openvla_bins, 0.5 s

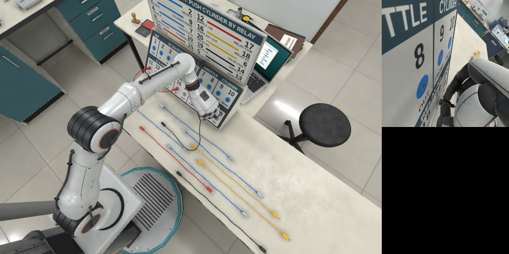R 79 -67 901, -2 43 90, 75 60 -27, 0, tips 23 54 154, 26 80 157, 9 64 89, -15 61 79, -31 59 72. Base. Camera 892, -5 -35 -93

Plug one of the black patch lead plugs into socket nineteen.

130 127 131 128 128 128 1 128 128 128 128 128 128 128 128 128 128 128 128 128 128 128 128 128 128
